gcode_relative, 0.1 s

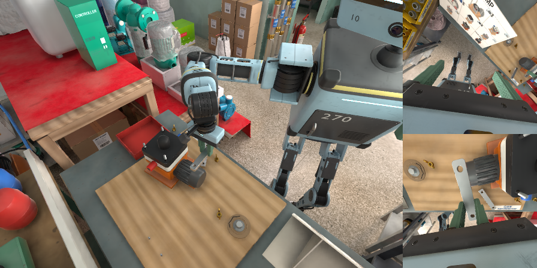R 350 -480 188, 0 1 -100, -30 -95 0, 21. L 432 -20 479, 0 0 -100, 0 -100 0, 110. Base. Camera 782 -348 772, -64 -22 -74, -28 96 -3

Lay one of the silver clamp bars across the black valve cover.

T1 G91 G1 X-2.1 Y-20.6 Z7.3 A0.0 B0.0 C0.0 S0.0
